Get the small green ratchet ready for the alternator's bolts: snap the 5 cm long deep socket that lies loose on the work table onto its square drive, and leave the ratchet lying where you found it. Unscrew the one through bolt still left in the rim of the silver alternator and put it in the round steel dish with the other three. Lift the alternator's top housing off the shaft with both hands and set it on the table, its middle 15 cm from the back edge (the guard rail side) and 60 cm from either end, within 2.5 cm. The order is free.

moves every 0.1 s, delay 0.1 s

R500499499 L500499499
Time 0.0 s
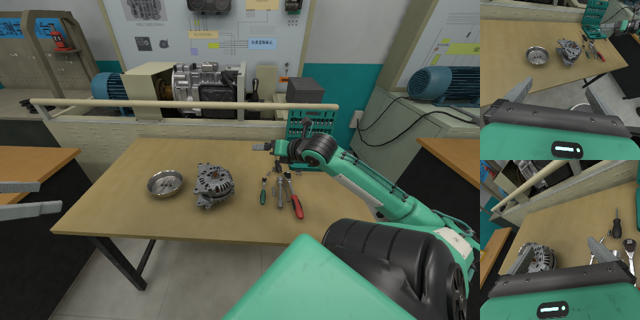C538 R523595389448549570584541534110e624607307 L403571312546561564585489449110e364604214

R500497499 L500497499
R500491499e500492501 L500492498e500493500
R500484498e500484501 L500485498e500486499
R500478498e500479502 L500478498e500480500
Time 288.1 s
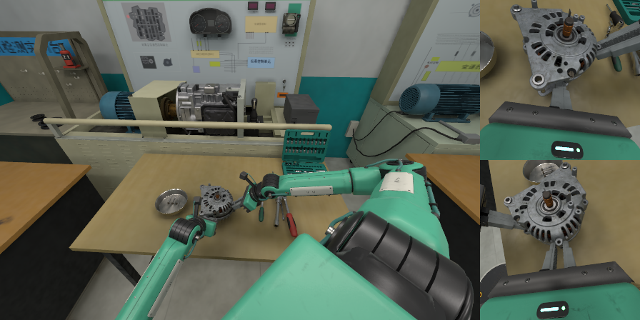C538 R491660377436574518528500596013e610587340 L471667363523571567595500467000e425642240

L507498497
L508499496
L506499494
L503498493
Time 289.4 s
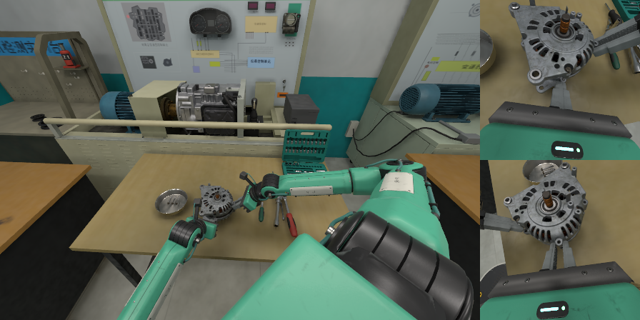C538 R491660377436574518528500596013e610587340 L471667360523571567595500467000e424643238

L493490480504508508540
L494488482508515516540
L496489489509517518540
L498492496508517517500
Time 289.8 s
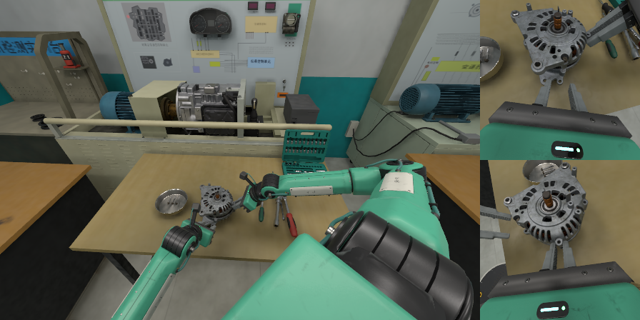C538 R491660377436574518528500596013e610587340 L469664353522569568589513457044e416643233

L500494500508518518500
L501493501510520519500
L502491502511522521500
L502491503512523524500
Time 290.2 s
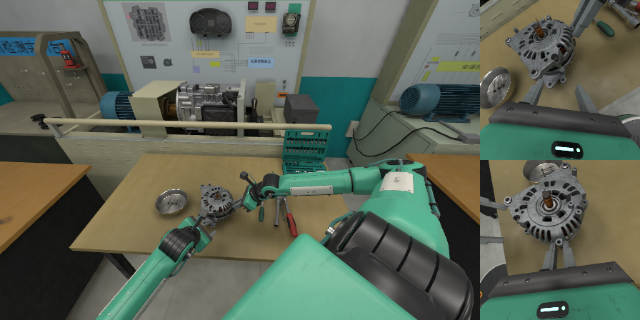C538 R491660377436574518528501596013e610587341 L468661352523566571567543439065e406637235

L501492503512524525500
L502491505512524524500
L502494504511522522500
L502494503510520520500
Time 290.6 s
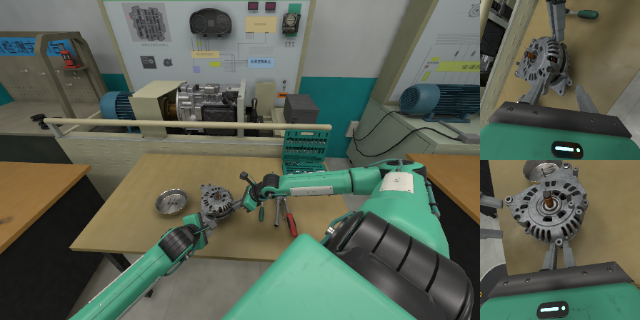C538 R491660377436574518527500596013e610587340 L469658354525562574522571433065e396626241

L503495507509518518500
L504497512507515515500
L506499517504509509500
L507501521
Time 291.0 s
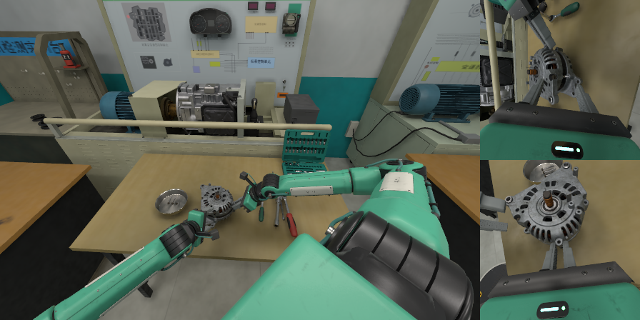C538 R491660377436574518527500596013e610587341 L470656359529559575481581444065e393614250

L506502519500501500500
L504501513
L502500506
hold
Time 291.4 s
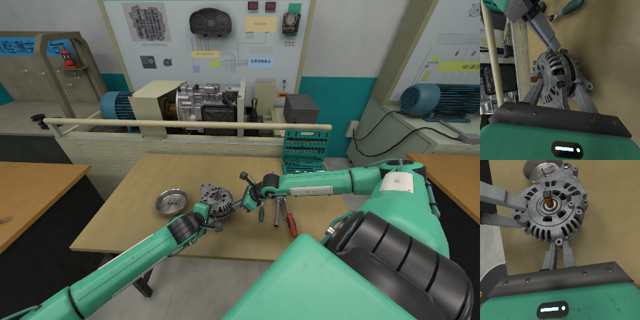C538 R491660376436574518527500596013e610587340 L472658367529559575479580445065e397613255

hold
hold
L502499501
L504499504
L505499502
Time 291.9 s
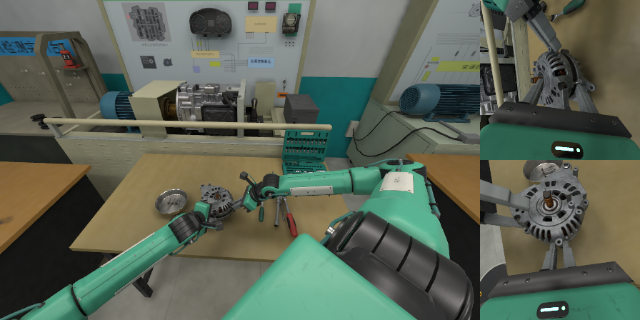C538 R491660377436574518527500596013e610587340 L473658368529559575479581445065e397613255

L505499499
L507499498
L508499497
L509498497
